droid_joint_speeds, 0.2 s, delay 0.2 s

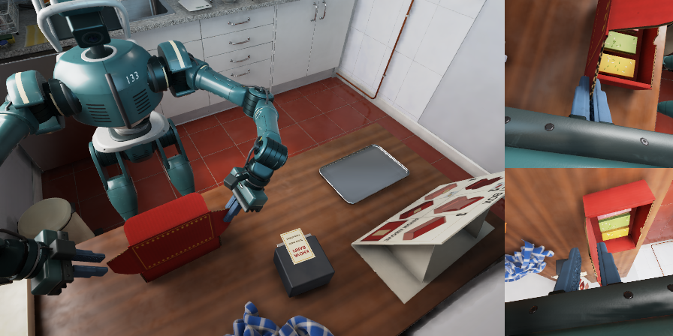R joints 87 32 -66 60 -72 91 -60, 590 -156 1041, -1 57 -82, -100 -1 0, 23. L joints 83 33 -66 64 -74 87 -59, 587 146 1006, 1 -57 -82, -100 -1 0, 2. Torso joints 356. Base. Camera 963 12 1637, -58 32 -75, 47 88 1

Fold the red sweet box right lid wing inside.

[-0.10, -0.05, -0.03, 0.04, -0.04, -0.11, 0.02, 0.85, 0.00, 0.00, 0.00, 0.00, 0.00, 0.00, 0.00, 1.00, 0.000, 0.000, 0.000, 0.00]
